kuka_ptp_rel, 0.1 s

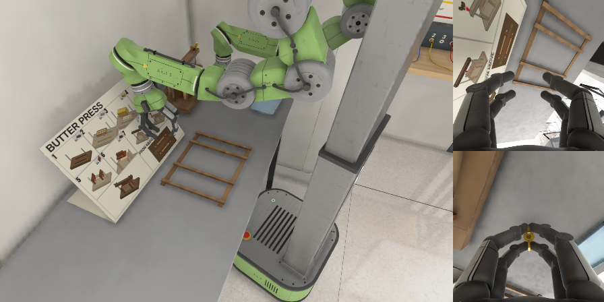R joints -19 -18 49 65 141 118 -71, 437 -74 53, 0 1 -100, -63 -77 -1, 0, tips 18 -6 145, 18 7 146, -18 7 146, -18 -6 146. L joints 20 -30 86 44 67 -157 84, 375 308 160, -27 -7 -96, -78 -57 26, 46, tips 18 30 146, 18 -31 147, -18 -31 146, -18 31 146. Torso joints 807. Base. Camera -200 742 819, 41 -54 -74, -79 -61 0

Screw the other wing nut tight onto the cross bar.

R: PTP_REL {A1 -0.45, A2 0.12, A3 2.20, A4 -0.96, A5 -1.77, A6 2.72, A7 -4.93}
L: GRIP(45.7)
